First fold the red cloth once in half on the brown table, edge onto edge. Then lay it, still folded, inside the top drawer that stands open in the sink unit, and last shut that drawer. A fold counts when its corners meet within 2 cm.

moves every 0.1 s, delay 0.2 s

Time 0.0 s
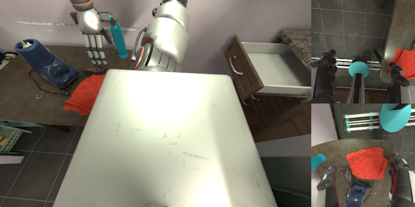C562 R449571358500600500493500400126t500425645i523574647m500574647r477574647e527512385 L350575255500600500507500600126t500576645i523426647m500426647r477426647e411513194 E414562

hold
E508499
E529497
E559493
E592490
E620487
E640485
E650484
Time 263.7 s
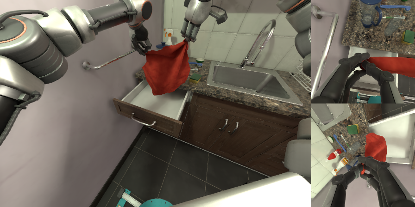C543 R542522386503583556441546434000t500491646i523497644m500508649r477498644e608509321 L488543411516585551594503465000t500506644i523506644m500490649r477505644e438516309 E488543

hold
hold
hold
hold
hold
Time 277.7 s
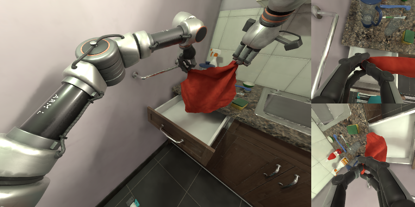C536 R591524364522583551422546458000t500492646i523497644m500508649r477498644e630510280 L549545406532585542576503435000t500506644i523506644m500490649r477505644e466517328 E509536

R475499515501496500500 L470500510500496500500 B496494482
R474500517500496500500 L468500511500497500500 B495493480
R471501517500496500500 L465500511500496500500 B495493479
R469500517501496500500 L463500510500495500500e471497502 B495492478
R468499517501495500500 L462499509500496500500e471496501 B495492477
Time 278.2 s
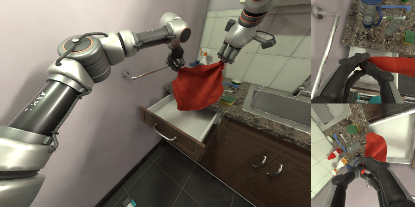C536 R578524372518583552425546453000t500492646i523497644m500508649r477498644e621509287 L533546411530585544580503440000t500506644i523506644m500490649r477505644e453517330 E509536

R468500516500495500500 L462499509500496500500e471498501 B495491477
R468500515500495500500 L462500508500495500500e472499500 B495491478
R468501515500496500500 L463501508499495500500e473500499 B495492479
R469500513501496500500 L464500506499496500500e476500499 B496492479
R470500512501496500500 L466500506500497500500 B497493480
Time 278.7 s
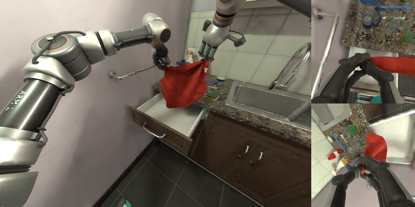C536 R560524381514583554429546446000t500492646i523497644m500508649r477498644e606508296 L512546416526584547585503448000t500506644i523506644m500490649r477505644e437516331 E509536

R474500510500496500500 L470501505500497500500 B497493482
R477500509500497500500 L473500504500497500500 B497494484
R480500507501497500500 L477500502500497500500 B497495487
R483499505 L481499501500498500500 B498496490
R488499504500499500500 L486500501500498500500 B499496492
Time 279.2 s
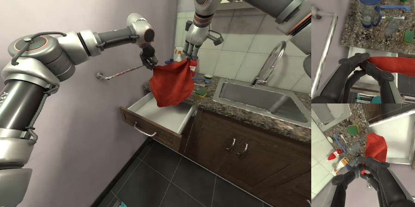C536 R546525387510583554433546442000t500492646i523497644m500508649r477498644e594508301 L496546419523585548588503453000t500506644i523506644m500490649r477505644e425516329 E509536

R493500503500499500500 L491500502 B499498495
R498501502
hold
hold
R500500500 L500501500
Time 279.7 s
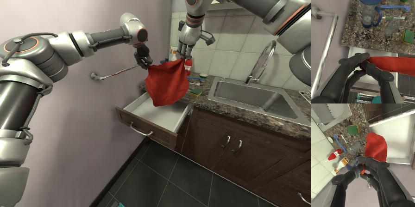C536 R541524389509583555434546441000t500492646i523497644m500508649r477498644e590508303 L490545419522585549589503455000t500506644i523506644m500490649r477505644e421517329 E509536

hold
hold
hold
hold
hold
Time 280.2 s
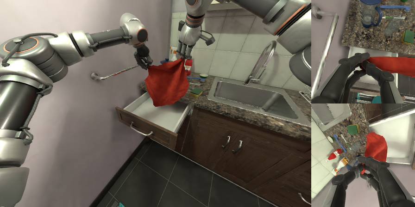C536 R541524388509583555434547441000t500492646i523497644m500508649r477498644e590508302 L490546419522585549589503455000t500506644i523506644m500490649r477505644e421517329 E509536

hold
hold
hold
hold
hold
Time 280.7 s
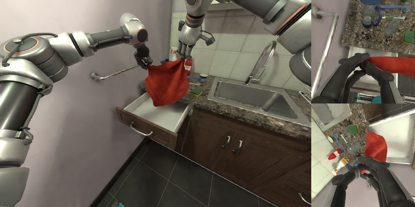C536 R541524388509583555434547441000t500492646i523497644m500508649r477498644e590508302 L490546419522585549589503455000t500506644i523506644m500490649r477505644e422517329 E509536

hold
R500505500 L499502501500500501500
R500510501499501501500 L499504502
R501516502498502501500 L499506503499499502500
R501521503498502501500 L499508504499499503500
R502523503498502501500 L498509505499499504500
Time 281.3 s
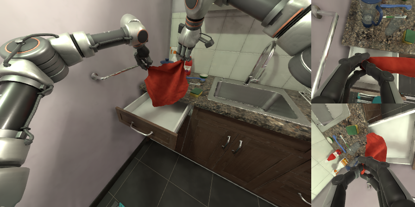C536 R541528389509584554433545441000t500492646i523497644m500508649r477498644e591509303 L490547420520585548589504456000t500506644i523506644m500490649r477505644e423517329 E509536

R502523503497502501500 L498509505499499504500
R501523503497502501500 L499508505499500503500
R500522503498502501500 L499507505500500503500
R500518502498501501500 L498506504500499503500
R500512501 L499505502
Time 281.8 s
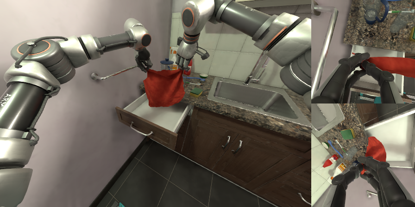C536 R542541390510586550430541442000t500492646i523497644m500508649r477498644e593515306 L489552423514587547589509456000t500506644i523506644m500490649r477505644e426519331 E509536

R500506500499501501500 L500502501
R500502500
R500500500500500500500
hold
hold
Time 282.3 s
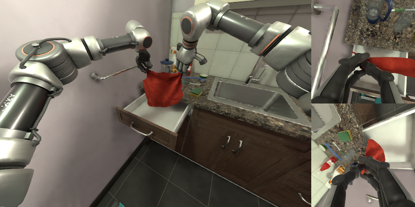C536 R542544391509587548429540442000t500492646i523497644m500508649r477498644e593517307 L489553423512587547590511457000t500506644i523506644m500490649r477505644e427519331 E509536

hold
hold
hold
hold
hold
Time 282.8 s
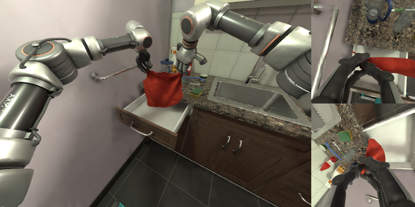C536 R542544391509587548429540442000t500492646i523497644m500508649r477498644e593517307 L489553423512587547590511457000t500506644i523506644m500490649r477505644e427519331 E509536

hold
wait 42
R500504500 L501503502499500501500
R499508500499500500500 L502505505
R499512501499500501500 L504507508500499502500
R498514501499500501500 L504509508500499503500
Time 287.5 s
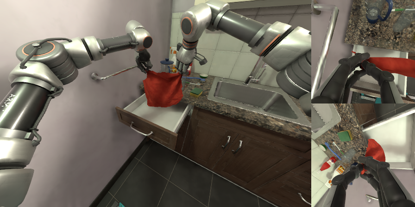C536 R542545391509587548429540442000t500492646i523497644m500508649r477498644e594518307 L489554424512588546589511457000t500506644i523506644m500490649r477505644e429520332 E509536

R498516499498500501500 L503510507499499503500
R497517498 L501511505499499503500
R496517497499500501500 L499513501499499503500
R496517496498500501500 L496515497498499503500
R495517495 L494516493498499503500e493501500
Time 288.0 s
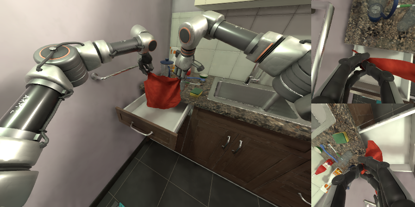C536 R540554390508588546428537441000t500492646i523497644m500508649r477498644e595522308 L490559427507589545590515458000t500505644i523506644m500490649r477505644e435523333 E509536

R495518494498500500500 L493517491498499503500e491500500
R495517494 L492516490498499503500
R495517494498501500500 L493517490497500504500
R495517494498501501500 L492517489497500504500
R495517494498501501500 L492517488497500503500
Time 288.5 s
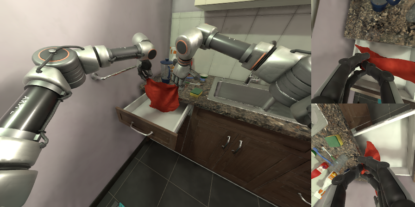C536 R538563387508590543428535440000t500492646i523497644m500508649r477498644e596526309 L487568423501591542589519459000t500505644i523506644m500490649r477505644e431524333 E509536

R496516494498501501500 L492517486497499503500
R496516494497501501500 L492517485496499503500
R497516494497501502500 L493516485496500503500
R496516494497501502500 L492516486497500503500e490500498
R496516492497502501500 L493515486497500502500
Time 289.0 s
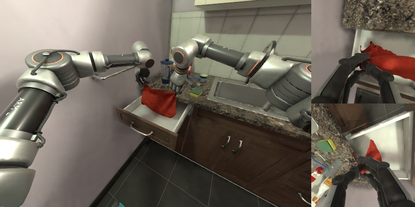C536 R536572384507592539426531440000t500492646i523497644m500508649r477498644e597530311 L482577416495593537588522458000t500505644i523506644m500489649r477505644e424526333 E509536

R495517490497502501500 L493513487497500502500
R494518489497501501500 L494512488497500502500
R493519488497501500500 L495511489497500502500
R493520487497501500500 L496510489497500502500
R492519486497501501500 L496510489
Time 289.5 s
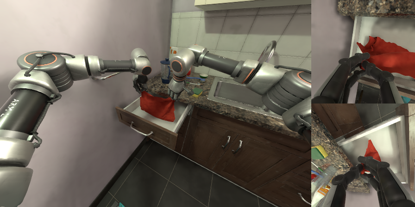C536 R533582379506594534424526441000t500492646i523497644m500508649r477498644e597535312 L479585408491594532587523457000t500505644i523506644m500489649r477505644e420527332 E509536

R492519486497501501500 L495510490498499502500
R492520486497502500500 L495509490497500502500
R492520486497502500500 L496509490497500502500
R492520486497501500500 L496509490
R492519486497501500500 L496509491498500501500
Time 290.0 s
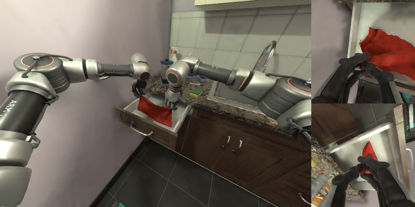C536 R529593371506595529422523442000t500492646i523497644m500508649r477498644e597540313 L476590402487595528587524456000t500505644i523506644m500489649r477505644e417528332 E509536

R493517487497501500500 L496508492498500501500e497499499
R494514490 L497506493498500501500
R496511492498500500500 L498504494499500501500
R498506496 L499503497
R499502499
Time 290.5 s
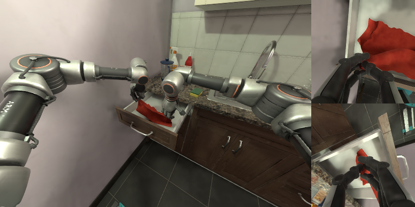C536 R525601365507596525421521442000t500492646i523497644m500508649r477498644e596543313 L474594398486596525586525456000t500505644i523506644m500489649r477505644e415528331 E509536

hold
hold
L500500499
hold
hold
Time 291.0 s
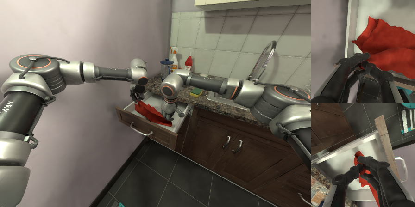C536 R524603364507597524421520442000t500492646i523497644m500508649r477498644e595544314 L474595397485596525586525456000t500505644i523506644m500489649r477505644e415528331 E509536

hold
hold
hold
hold
hold
